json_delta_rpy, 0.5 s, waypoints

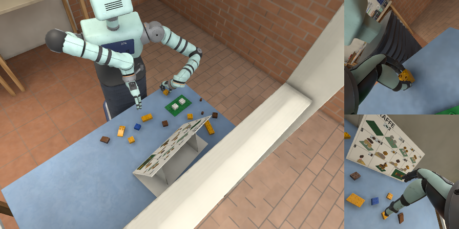R 484 3 246, 0 0 -100, 100 0 0, 81, tips 13 -10 103, 18 89 104, 3 89 105. L 306 240 24, 0 0 -100, 85 53 0, 27, tips 13 -17 104, 18 -56 106, 3 -57 105. Camera 1169 -124 1156, -50 24 -83, 36 93 6

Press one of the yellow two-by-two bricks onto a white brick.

{"right": {"position": {"x": -0.1, "y": -0.1, "z": 0.0}, "rotation": {"roll": 0.1, "pitch": -0.1, "yaw": 0.0}}, "left": {"position": {"x": 2.9, "y": 1.8, "z": 48.4}, "rotation": {"roll": 0.0, "pitch": -0.1, "yaw": 2.7}, "grip": 0.15, "thumb": {"thumb_x": 1.2, "thumb_y": -17.3, "thumb_z": -3.8}, "index": {"index_x": -0.6, "index_y": 11.8, "index_z": -3.3}, "middle": {"middle_x": 0.3, "middle_y": 5.2, "middle_z": -1.8}}}
